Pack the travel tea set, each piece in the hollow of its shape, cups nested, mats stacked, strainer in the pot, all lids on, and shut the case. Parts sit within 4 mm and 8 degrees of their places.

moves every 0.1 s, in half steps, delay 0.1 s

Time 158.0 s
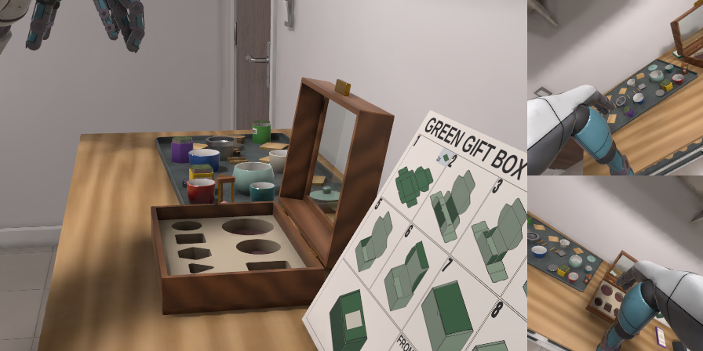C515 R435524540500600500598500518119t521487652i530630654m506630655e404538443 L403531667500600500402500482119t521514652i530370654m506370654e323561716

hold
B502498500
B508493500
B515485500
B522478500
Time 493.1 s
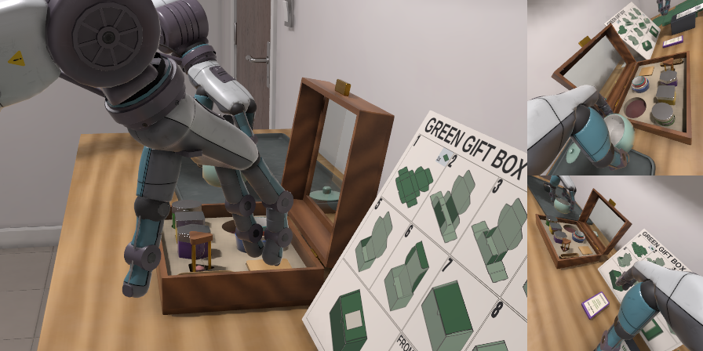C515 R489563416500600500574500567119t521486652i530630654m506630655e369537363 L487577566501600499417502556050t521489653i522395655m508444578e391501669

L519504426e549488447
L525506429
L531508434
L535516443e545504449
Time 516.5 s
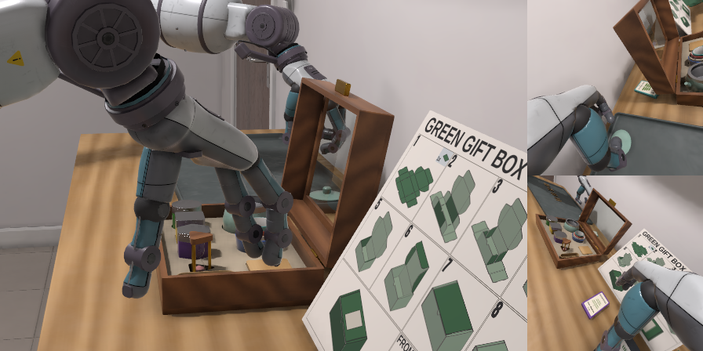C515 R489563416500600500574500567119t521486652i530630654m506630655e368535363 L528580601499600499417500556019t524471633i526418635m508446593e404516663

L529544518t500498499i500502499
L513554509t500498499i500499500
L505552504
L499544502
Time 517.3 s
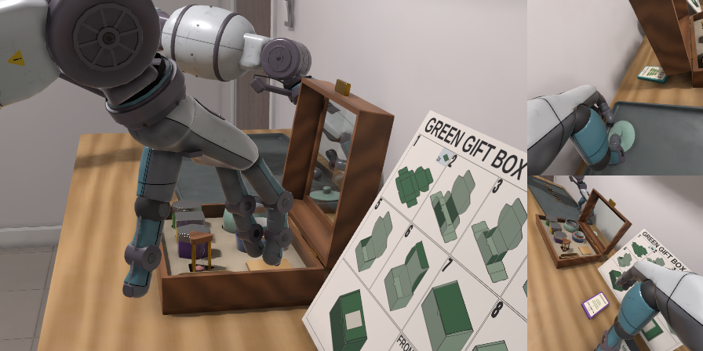C515 R489563416500600500574500567119t521486652i530630654m506630655e368535363 L534596604500600500417500556015t524467633i526417635m508446593e409525659

hold
L499506502
L499510502
L500514500
L500512500
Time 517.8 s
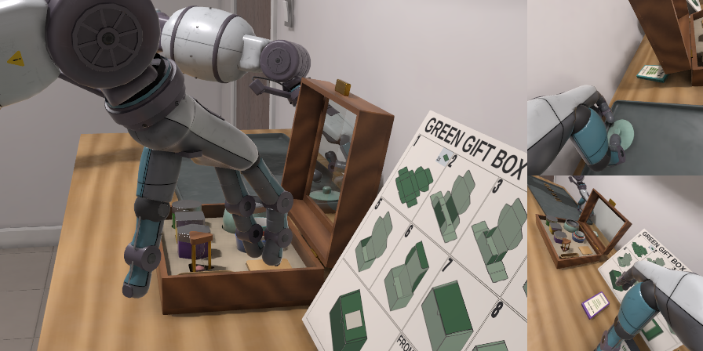C515 R489563416500600500574500567119t521486652i530630654m506630655e368535363 L534597604500600500417500556015t524467633i526417635m508446593e408526659

L500510500
L500506500
hold
hold
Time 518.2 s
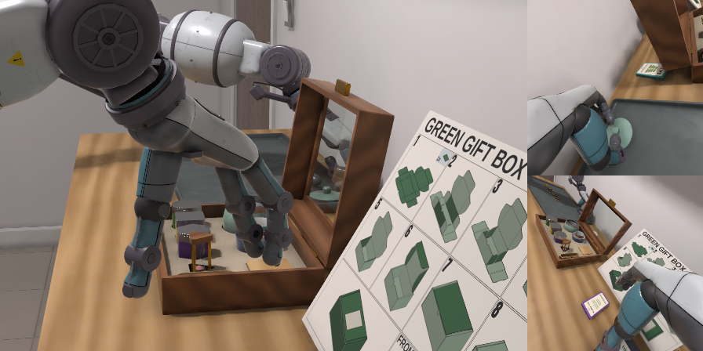C515 R489563416500600500574500567119t521486652i530630654m506630655e368535363 L534599604500600500417500556015t524467633i526417635m508446593e409527659

Lt500499500i500501500
Lt499496500i500505500
hold
Lt500496500i501505500
Li500505500
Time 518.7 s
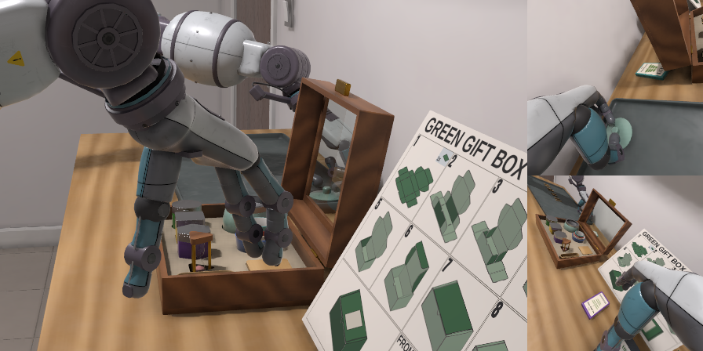C515 R489563416500600500574500567119t521486652i530630654m506630655e368535363 L534599604500600500417500556010t524463633i526421635m508446593e409527659

Li500505500
Lt500498500i500505500
Lt500497500i501505500
Lt500496500i501505500
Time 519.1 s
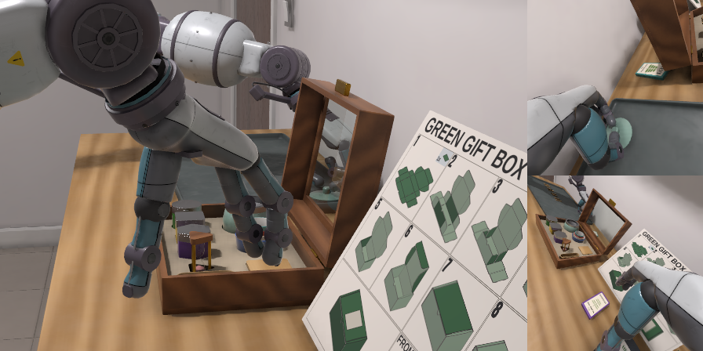C515 R489563416500600500574500567119t521486652i530630654m506630655e368535363 L534599604500600500417500556004t524461633i527427635m508446593e409527659

Lt500496500i501505500
Lt500501500i500501500
Lt500498498i500502498m500500499
Lt501496498i501504497m500501496
Lt501494498i501505497
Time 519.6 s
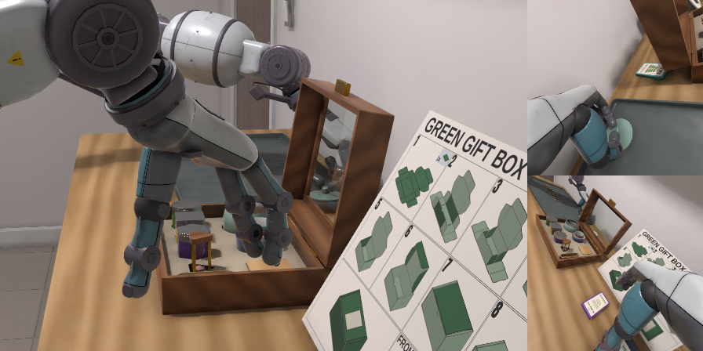C515 R489563416500600500574500567119t521486652i530630654m506630655e368535363 L534599604500600500417500556002t524460633i527430636m508446593e409527659

Lm500500496
Lt501494498i501506497m500500496
Lm500500496
Lm500500496
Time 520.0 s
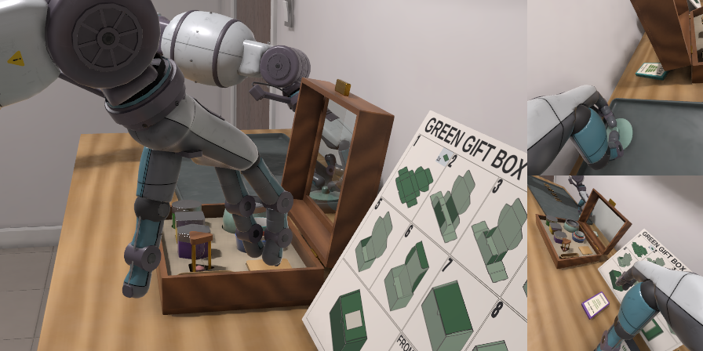C515 R489563416500600500574500567119t521486652i530630654m506630655e368535363 L534599604500600500417500556001t524459633i527430636m509446588e409527659

hold
Lm500500496
hold
Lm500500497
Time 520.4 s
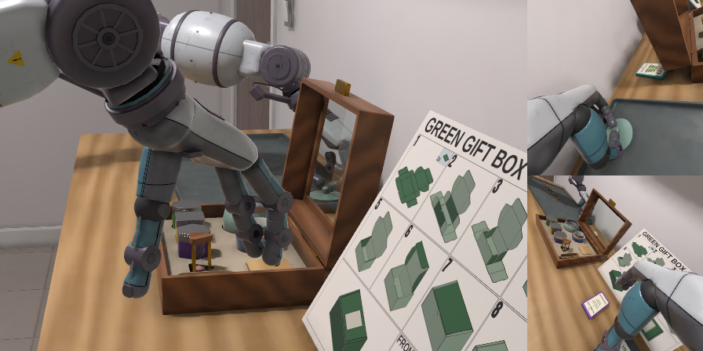C515 R489563416500600500574500567119t521486652i530630654m506630655e368535363 L534599604500600500417500556001t524459633i528430636m509446583e409527659

Lm500499498
hold
L500498500m500498498
L500496500
L500494500
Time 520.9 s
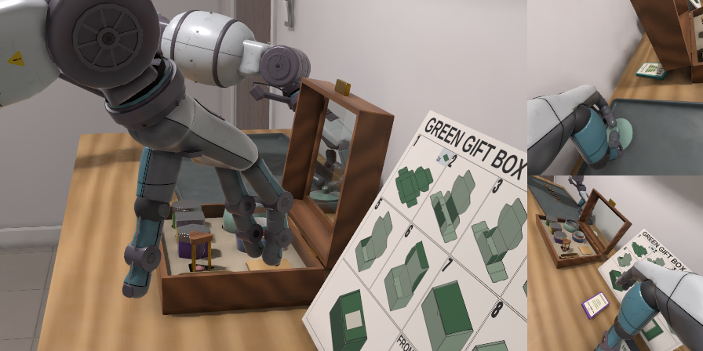C515 R489563416500600500574500567119t521486652i530630654m506630655e368535363 L534599604500600500417500556002t524459633i528430636m509445579e409527659

L500494500
L500492500
L500492500
L500490500
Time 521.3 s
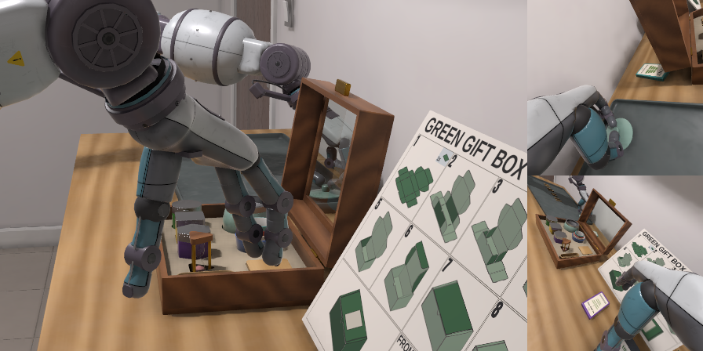C515 R489563416500600500574500567119t521486652i530630654m506630655e368535363 L534598604500600500417500556002t524459634i528430636m509444578e409527659

L500490500
L500492500
hold
hold
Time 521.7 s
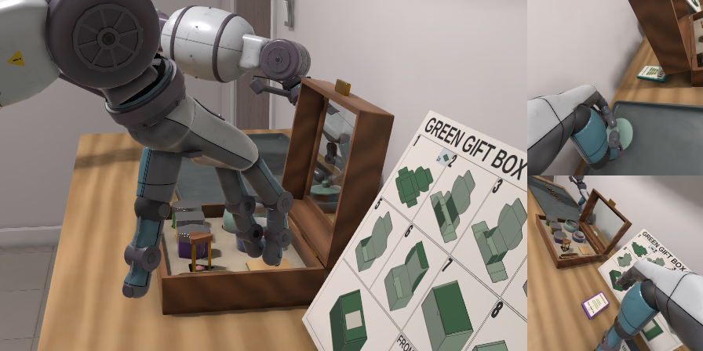C515 R489563416500600500574500567119t521486652i530630654m506630655e368535363 L534596604500600500417500556002t524459634i528430636m509444578e408526659

hold
L500484500
L498464499
L498444499e498468499
L493436496
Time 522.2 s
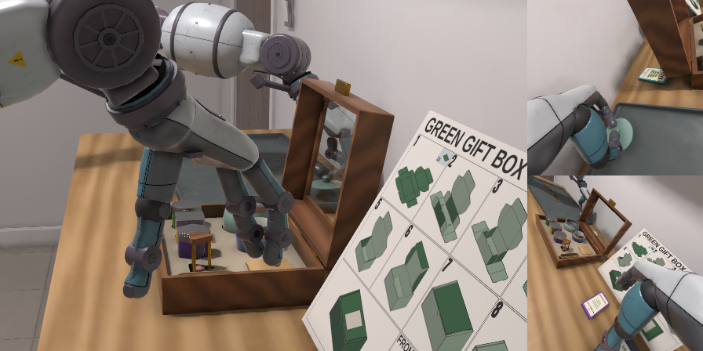C515 R489563416500600500574500567119t521486652i530630654m506630655e368535363 L534592604500600500417500556002t524459634i528430636m509444578e408524660

L480440490
L464454484
L447476475e470468525
L437486471
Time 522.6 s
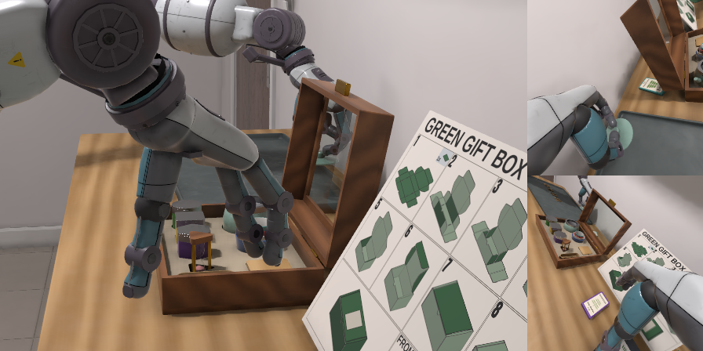C515 R489563416500600500574500567119t521486652i530630654m506630655e369536363 L529580602500600500417500556002t524459634i528430636m509444578e405517662

L431492469
L430494468e466476526
L431494466
L430492468
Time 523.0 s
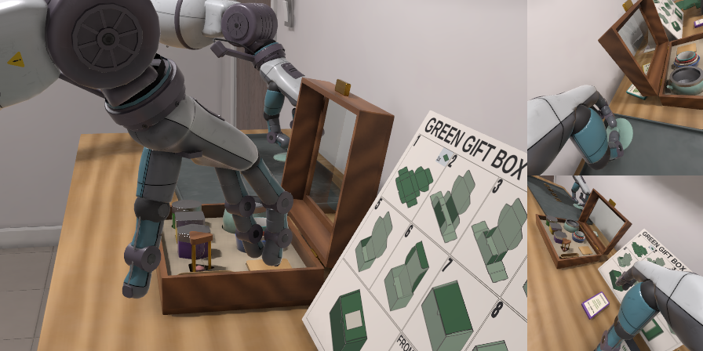C515 R489563416500600500574500567119t521486652i530630654m506630655e368536363 L515578595501600500417500556002t524459634i528430636m509444578e397511668

L429494469e469480520
L430494468
L431494466
L434494463500500503500e477480511
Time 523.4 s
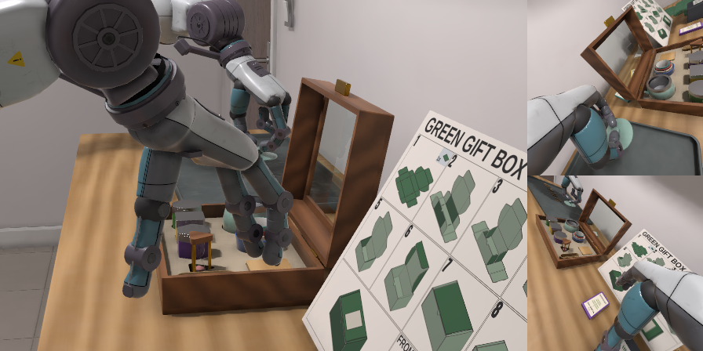C515 R489563416500600500574500567119t521486652i530630654m506630655e368536363 L499577588501600500417501556002t524459634i528430636m509444578e389507673

L446494458
L463494449
L485498439e522482474
L503500430
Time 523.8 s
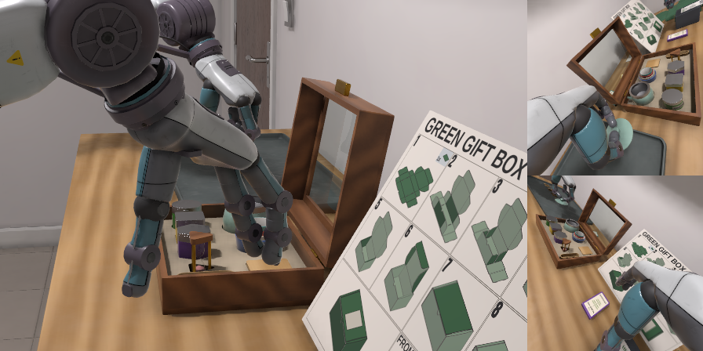C515 R489563416500600500574500567119t521486652i530630654m506630655e368536363 L487576579500600500417500555002t524459634i528430636m509444578e387503674

L511500424
L512498423e547482453
L514500424
L515500425e545486449
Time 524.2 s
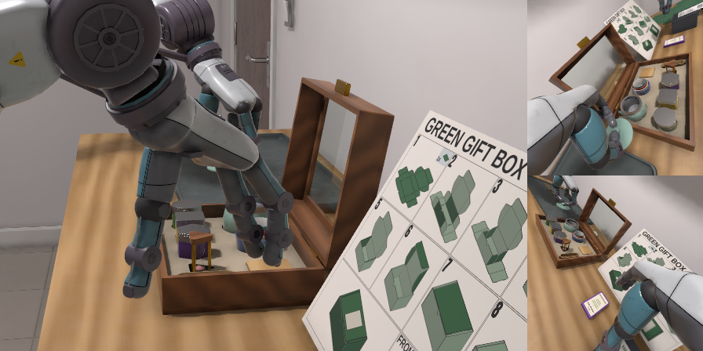C515 R489563416500600500574501567119t521486652i530630654m506630655e369536363 L489576563499600500417499556002t524459634i528430636m509444578e396499665

L524506430
L536508435
L535516448e539504452
L528522466
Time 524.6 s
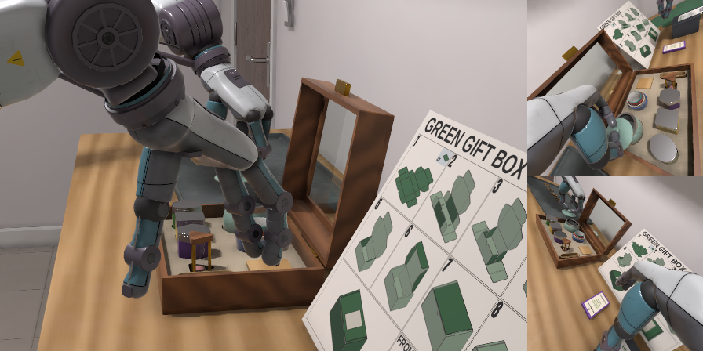C515 R489563416500600500574501567119t521486652i530630654m506630655e368536363 L494576548499600500417499556002t524459634i528430636m509444578e406498653

L516524485
L505522497
L499514502
hold
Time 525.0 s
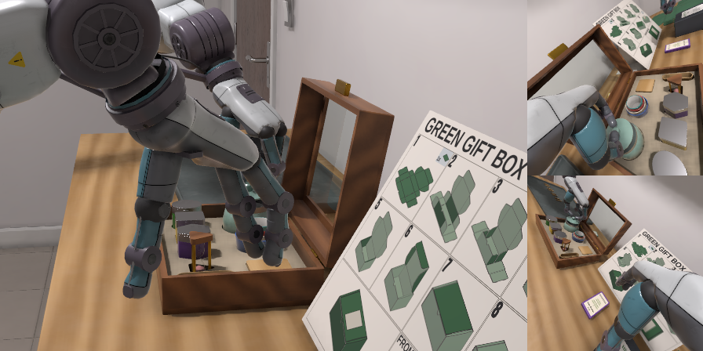C515 R489563416500600500574500567119t521486652i530630654m506630655e369536363 L498582543499600500417499556002t524459634i528430636m509444578e410500648

L500500500
hold
hold
L503500500496500507500
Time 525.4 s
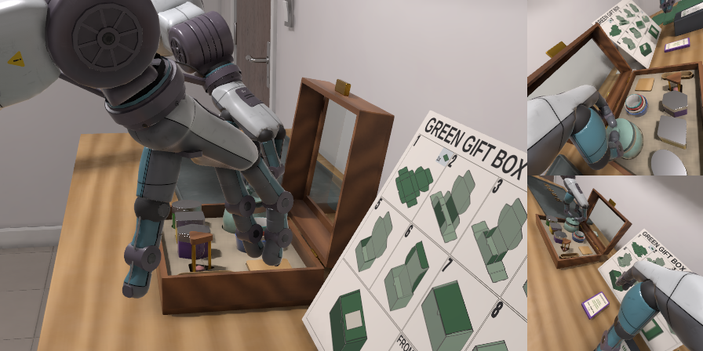C515 R489563416500600500574500567119t521486652i530630654m506630655e369536363 L498582543499600500417500556002t524459634i528430636m509444578e410501648

L506502500492500512500
L506504500495500509500
hold
L498502499499500502500
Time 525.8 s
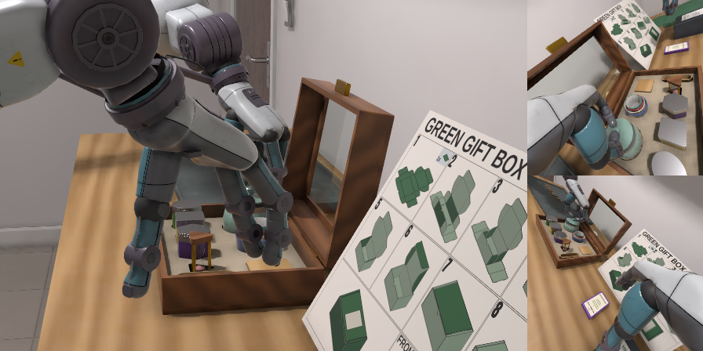C515 R489563416500600500574500567119t521486652i530630654m506630655e368536363 L498583543494600497417497556002t524459634i528430636m509444578e411503648

L498504499
L500504500
L502504501e500494497
L500504500
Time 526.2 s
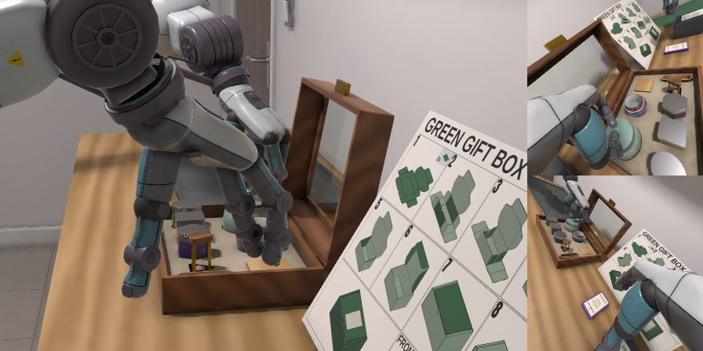C515 R489563416500600500574500567119t521486652i530630654m506630655e368536363 L498584543493600496417496556002t524459634i528430636m509444578e412504648

L500504500
Lt500493497i500505498
L500504500
L500506500
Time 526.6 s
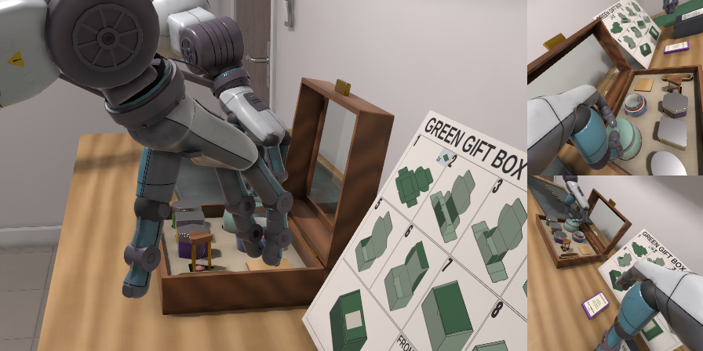C515 R489563416500600500574500567119t521486652i530630654m506630655e369536363 L498584543493600496417496556002t524459634i527430635m509444578e412504648

hold
L500500500
hold
hold
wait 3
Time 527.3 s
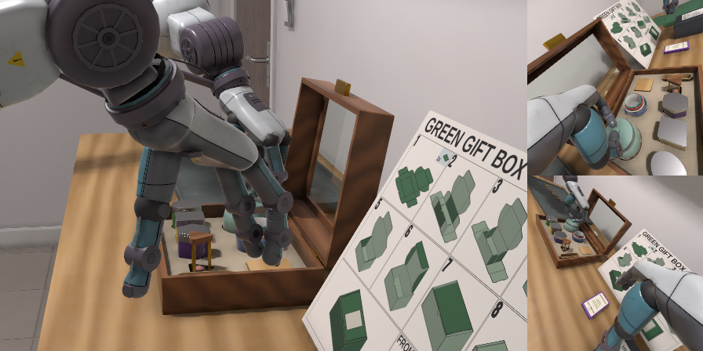C515 R489563416500600500574500567119t521486652i530630654m506630655e369536363 L498584543493600496417496556002t524459634i527430636m509444578e412504648

hold
L499500502
L497502500
L497504500
L500506500
L500508500
L500510500
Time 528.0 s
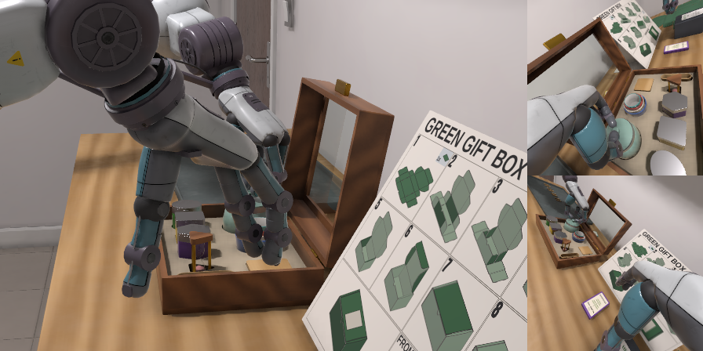C515 R489563416500600500574500567119t521486652i530630654m506630655e369536363 L498584543493600496417497556002t524459633i527430636m509444578e412504648

hold
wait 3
L499504502t501492496i501507497m500501501
L499500502
L500500500t500497499i500502499m500500501
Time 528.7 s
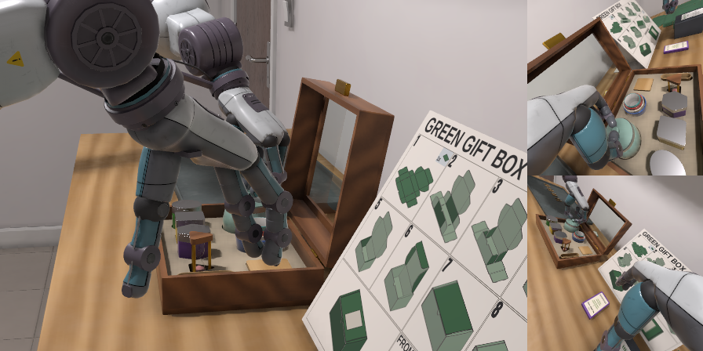C515 R489563416500600500574500567119t521486652i530630654m506630655e369536363 L498584543493600496417497556001t524459633i527430635m509444579e412504649

Lt500501500i500499500m500499499
hold
Lt500502500i500498500
Lt500502500
Lt500503500i499496500m500501502
Lt501506500i499492500m500502508
Lt500504500i499492500m500502509
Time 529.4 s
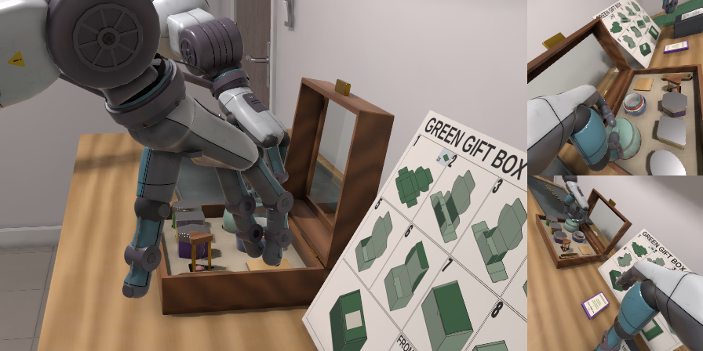C515 R489563416500600500574500567119t521486652i530630654m506630655e369536363 L498585543493600496417496556006t524462633i527427635m509444579e412504649

Lt500502500m500501509
Lt500499500m500500507
L500496500
L500492500
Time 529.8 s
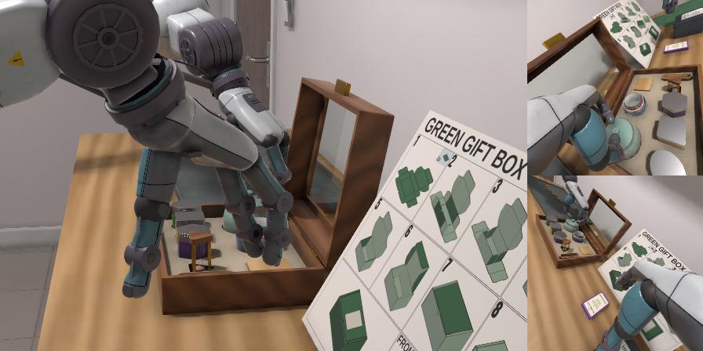C515 R489563416500600500574500567119t521486652i530630654m506630655e369536363 L498584543493600496417496556011t524465633i526420635m509446591e412504649

Lm500500501
hold
Lm500500501
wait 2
R500492500e500496500 L500492500e501520508
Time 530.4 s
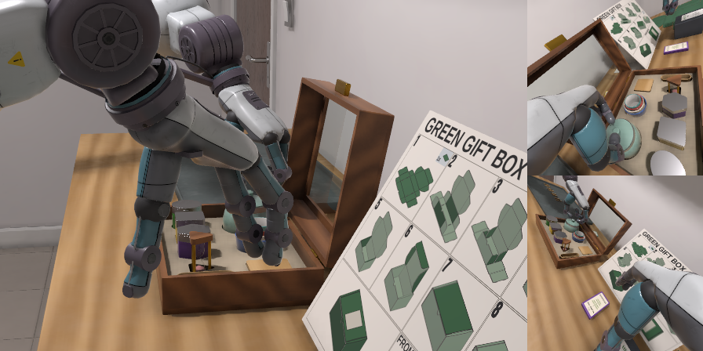C515 R489563416500600500574500567119t521486652i530630654m506630655e369536363 L498584543493600496417496556011t524464633i526420635m509446593e411504649

R500480500e500488500 L500480500e503540518
R500466500e500478500 L500466503501500498500e503544518
R499458502e503476503 L502456501e504536514
R499456502e505478504 L498456499e503526508
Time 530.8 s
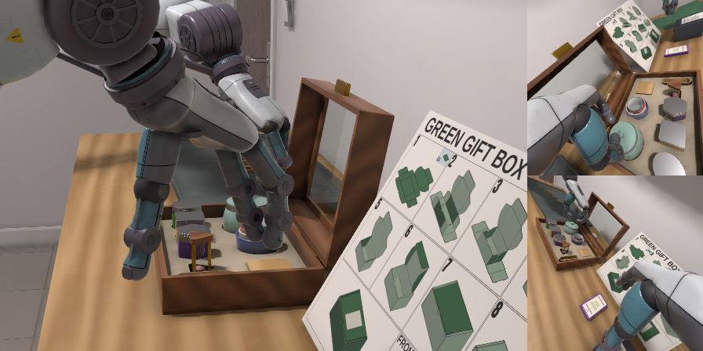C515 R489558416500600500574500567119t521486652i530630654m506630655e369534363 L498578543494600497417497556011t524464633i526420635m509446593e412510651

R498464499500500500500e503480503 L498464499e499514504
R500470497e500482503 L500472500e497506503
R501474498e502482501 L501474498e497502500
R502470501e502478501 L500470500e498496499
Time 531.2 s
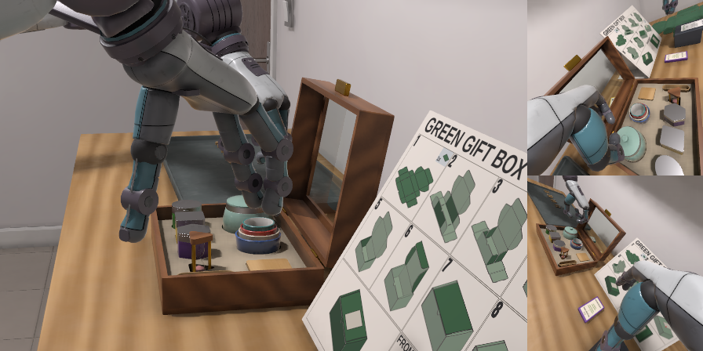C515 R489550416500600500574500567119t521486652i530630654m506630655e370529364 L498570543494600497417497556011t524464633i526420635m509446593e412514652

R500466500e502476501 L502466501e497492497
R500460500500500497500e502472501 L502460501e497492497
R500460500e499470502 L500460500498500499500e497490497
R500462500e502472501 L498462499e495490496
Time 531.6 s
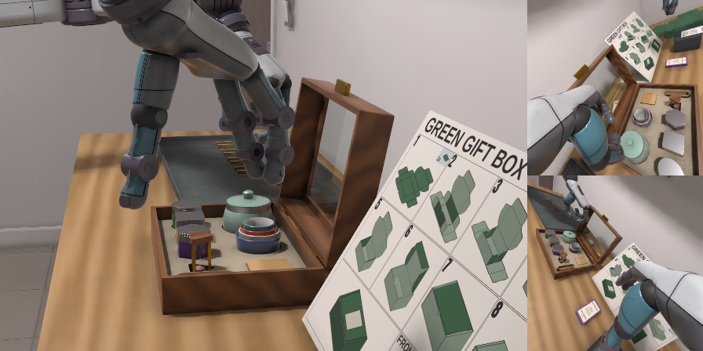C515 R489542416501600500574499567119t521486652i530630654m506630655e370524364 L498562543494600497417497556011t524464633i526420635m509446593e411512652

R500458500e503470503 L498456499e495488493
R500454500e503464503 L500454500e495484490
R498454499e503464503 L500456500e495482490
R497462500e502470504 L500462500e495484490
